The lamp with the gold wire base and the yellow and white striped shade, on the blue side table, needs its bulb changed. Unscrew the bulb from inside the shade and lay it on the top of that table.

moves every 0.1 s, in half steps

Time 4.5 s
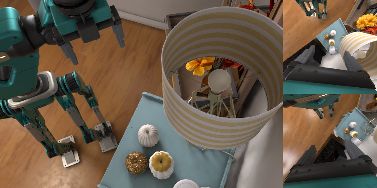C563 R392617320500600500593500536094e323585321 L463617336500600500593500536094e456592403

hold
L518508498500494500500e516510497
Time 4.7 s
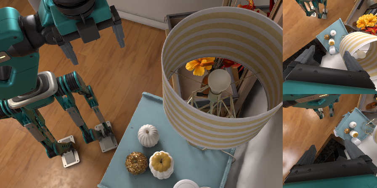C563 R392617320500600500593500536094e323585321 L464617336500600500593500536094e456592403

L548518494498486498500e540526494
L576524492496478499500e551538491
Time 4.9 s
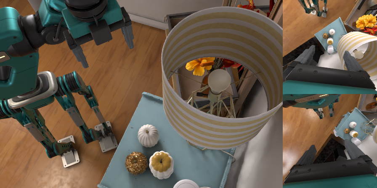C563 R392617320500600500593500536094e323585321 L471619335501600499591500542094e460595402

L593526497496470501500e541534489
L603522503498466500500
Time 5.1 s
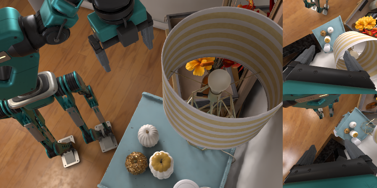C563 R393617320500600500593500536094e323585321 L482622335500600497585501553094e465599401

L606516508500464498500
L605520513500464498500
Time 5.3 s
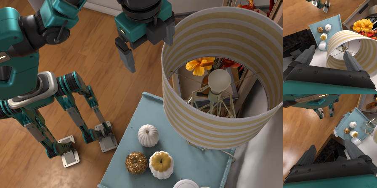C563 R392617320500600500593500536094e323585321 L493624337501600498576501565094e467601400

L603528513500466500500
L601538512500470500500e516512478
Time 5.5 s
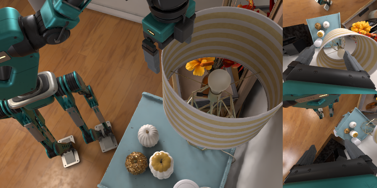C563 R393617320500600500593500536094e323585321 L505628338500600498567502574094e469603398

L598548510502472500500
L591556507502474500500
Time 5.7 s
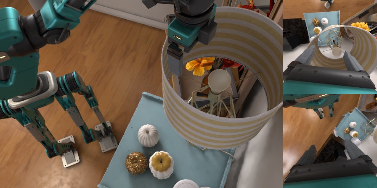C563 R392617320500600500593500536094e323585321 L515633340500600499559501581094e471604395

L589562506502476500500
L585566505502476500500
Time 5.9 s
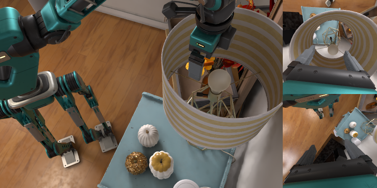C563 R393617320500600500593500536094e323585321 L525641341500600499551501586094e474608391

L578568502502474498500
L559558500500476498500
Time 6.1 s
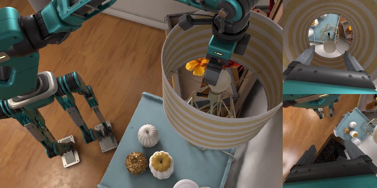C563 R393617320500600500593500536094e323585321 L533648341500600500542500591094e477612386

L538544498500480500500
L520526500500486500500
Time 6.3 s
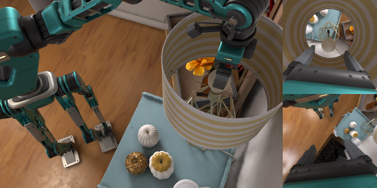C563 R393617320500600500593500536094e323585321 L536652341499600500536500593094e479615383

L506510499
L500500498500498498500
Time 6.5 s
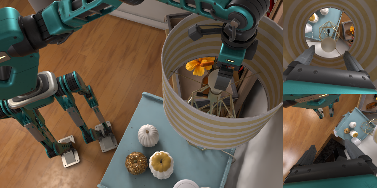C563 R393617320500600500593500536094e323585321 L537653341500600500535500594094e479615383

L500498500
L500500500500500500478
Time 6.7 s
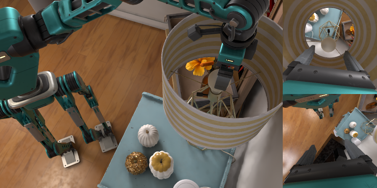C563 R392617320500600500593500536094e323585321 L537653341500600500534500594094e479615383

L497514496
L491536494
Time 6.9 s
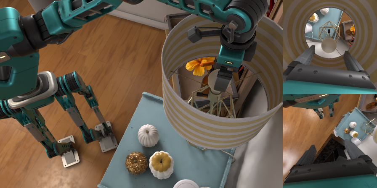C563 R392617320500600500593500536094e323585321 L536655340500600500534500594094e479615384

L491554494
L495560497
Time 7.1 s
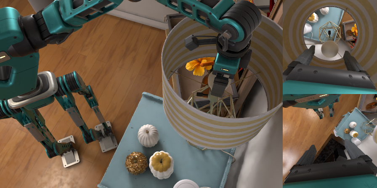C563 R392617320500600500593500536094e323585321 L535662340500600500534500594094e480616387

L498556498
L498544500
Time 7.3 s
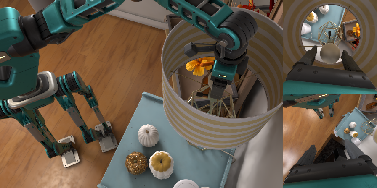C563 R393617320500600500593500536094e323585321 L535668340500600500534500594076e481618389

L498526500
L500510500
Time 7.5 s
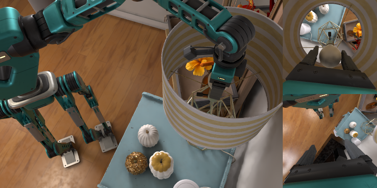C563 R393617320500600500593500536094e323585321 L535670340500600500534500594072e481619390

hold
hold
L500500500500500500496
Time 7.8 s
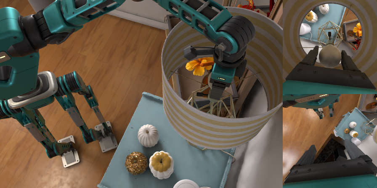C563 R393617320500600500593500536094e323585321 L535670340500600500534500594072e482619390

hold
hold
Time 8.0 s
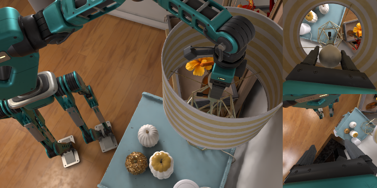C563 R393617320500600500593500536094e323585321 L535670340500600500534500594068e482619390

L500498500500500500496
hold
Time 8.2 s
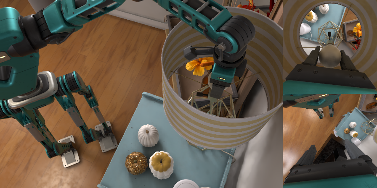C563 R393617320500600500593500536094e323585321 L535670340500600500534500594064e482619390

L500500500500500500496
hold
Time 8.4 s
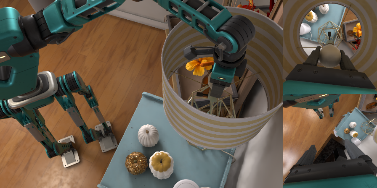C563 R392617320500600500593500536094e323585321 L535670340500600500534500594061e482619390

L500500498500500500496
hold
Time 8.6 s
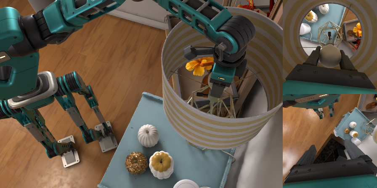C563 R393617320500600500593500536094e323585321 L535670340500600500534500594060e482619390

L500500500500500500496
hold
L500500500500484500500
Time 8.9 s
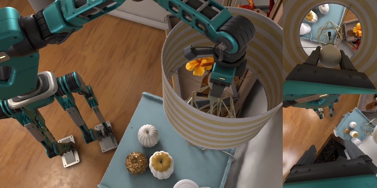C563 R393617320500600500593500536094e323585321 L535670340500600500533500594060e482619390

L500500500500456500500
L500500500500428500500
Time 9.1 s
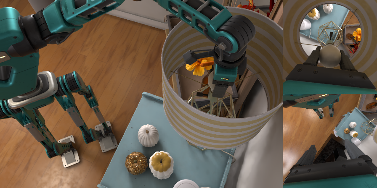C563 R392617320500600500593500536094e323585321 L535670340500600500512500599060e481619390

L500500500500406500500
L500500500500396500500
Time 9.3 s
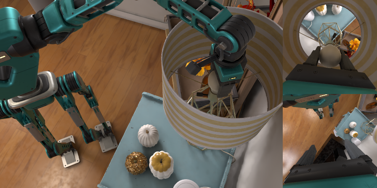C563 R392617320500600500593500536094e323585321 L535670340500600500474500596060e481618390

L500500500500394500500
L500500500500394500500
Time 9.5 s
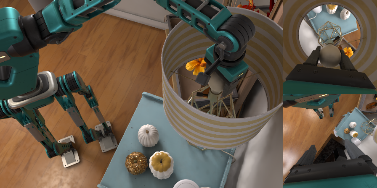C563 R392617320500600500593500536094e323585321 L535670340500600500437500578060e480616389

L500500500502394500500
L498500500502394500500
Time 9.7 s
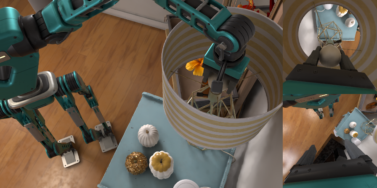C563 R392617320500600500593500536094e323585321 L535670340500600500411500546060e479615388

L498500500500392500500
L498500500500394500500
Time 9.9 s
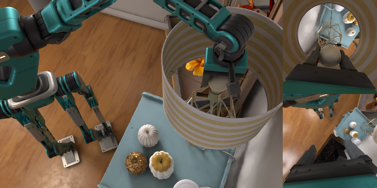C563 R392617320500600500593500536094e323585321 L535670340500600500400500507060e478613387

L498500500500394500500
L500500500500394500500
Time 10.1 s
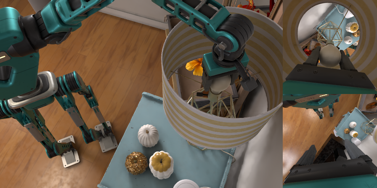C563 R392617320500600500593500536094e323585321 L535669340500600500406500466060e477612386

L500500500500394500500
L500500500500392500500
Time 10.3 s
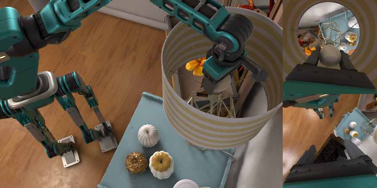C563 R392617320500600500593500536094e323585321 L534669340500600500427500431060e476610385

L500500500500392500500
L500500498500394500500e493492487
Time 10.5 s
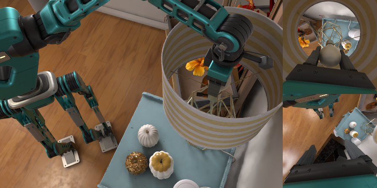C563 R392617320500600500593500536094e323585321 L534669340500600500461500408060e475609383

L500500498500394500500e499498494
L500500500500394500500e499500496
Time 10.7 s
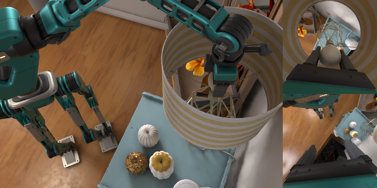C563 R392617320500600500593500536094e323585321 L534669340500600500501500400060e474608383

L500500498500394500500e502502498
L500500498500402500500
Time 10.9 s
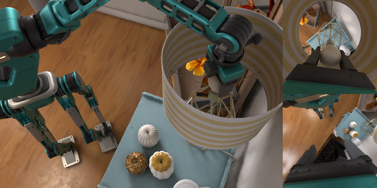C563 R393617320500600500593500536094e323585321 L534669340500600500540500408060e474608382

L500500500500416500500e504502501
L500500500500442500500
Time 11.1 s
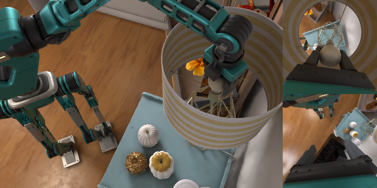C563 R393617320500600500593500536094e323585321 L534669340501600500565500424060e474608382

L500500500
L500500500500496500500
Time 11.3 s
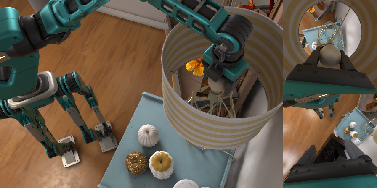C563 R392617320500600500593500536094e323585321 L534669340500600500569500427060e474608382

hold
L500500500500500500511
hold
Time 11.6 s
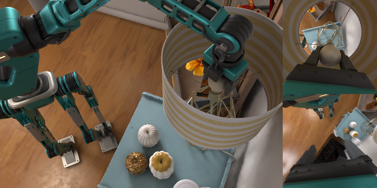C563 R393617320500600500593500536094e323585321 L534669340500600500569500427060e474608382

hold
hold
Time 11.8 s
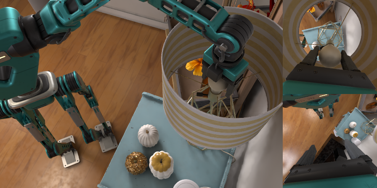C563 R393617320500600500593500536094e323585321 L534669340500600500569500427071e474608382

hold
L500500500500518500500
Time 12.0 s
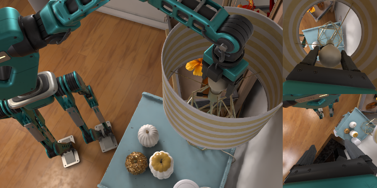C563 R393617320500600500593500536094e323585321 L534669340500600500569500427071e474608382

L500500500500548500500
L500500500500574502500
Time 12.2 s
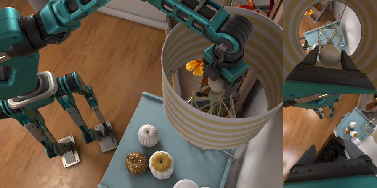C563 R392617320500600500593500536094e323585321 L534669340501600500555500417071e475609383

L500500500500590502500
L500500500500598500500
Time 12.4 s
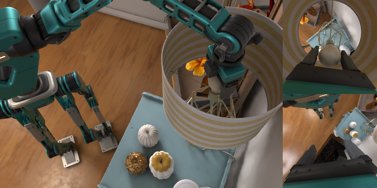C563 R393617320500600500593500536094e323585321 L534669340500600500524500403071e476611384

L500500502500600500500
L500500500500600500500
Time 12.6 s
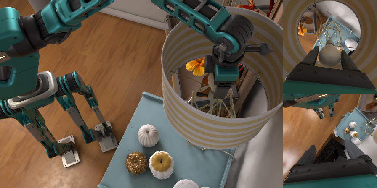C563 R392617320500600500593500536094e323585321 L534669340500600500485500401071e477612386

L500500500500600500500
L500500500500600500500
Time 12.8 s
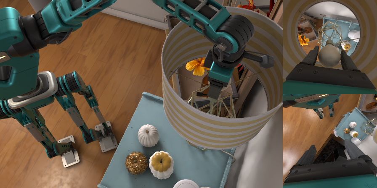C563 R393617320500600500593500536094e323585321 L534669340500600500449500414071e478613387

L500500500500600500500
L500500500500602500500
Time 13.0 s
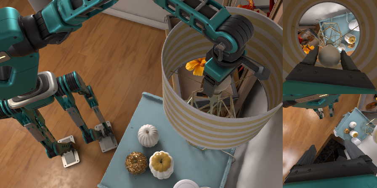C563 R393617320500600500593500536094e323585321 L534669340500600500420501440071e479615388

L500500500500602500500
L500500500500600502500
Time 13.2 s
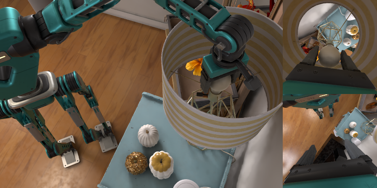C563 R393617320500600500593500536094e323585321 L534669340501600500403501475071e480616389

L500500500500600502500
L502500500500600500500
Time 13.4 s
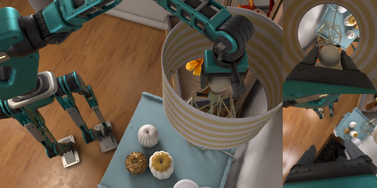C563 R393617320500600500593500536094e323585321 L535669340500600500401500514071e481617390

L500500500498600500500
L500500500500600500500
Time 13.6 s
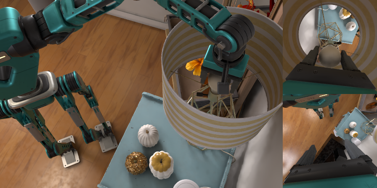C563 R392617320500600500593500536094e323585321 L535669340500600500413500550071e481619391

L500500500500600500500
L500500500500600502500
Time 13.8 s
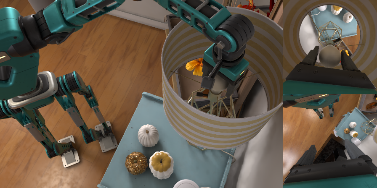C563 R392617320500600500593500536094e323585321 L535669340500600500439500579071e482620391

L500500502500600500500
L500500500500596500500
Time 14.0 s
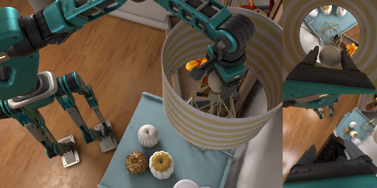C563 R393617320500600500593500536094e323585321 L535669340500600500473500596071e482621392

L500500500500588500500
L500502500500560500500
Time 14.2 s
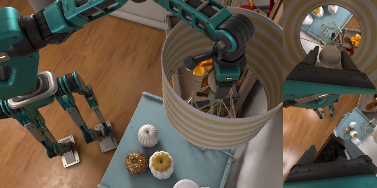C563 R392617320500600500593500536094e323585321 L535669340500600500507500600071e483622392

L500500500500524500500
hold
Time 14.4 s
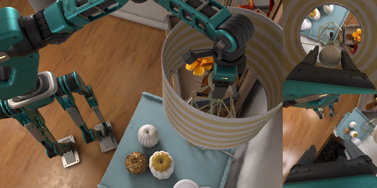C563 R393617320500600500593500536094e323585321 L535669340500600500518500598071e483622392

hold
L500500500500500500496
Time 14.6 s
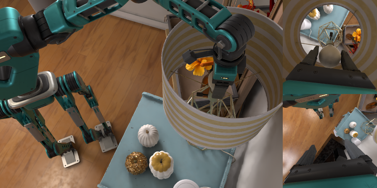C563 R392617320500600500593500536094e323585321 L535669340500600500518500598071e483622392

hold
L500500500500500500496
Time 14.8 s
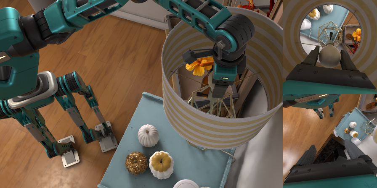C563 R393617320500600500593500536094e323585321 L535669340500600500518500598067e483622392

L500500500500500500496
hold
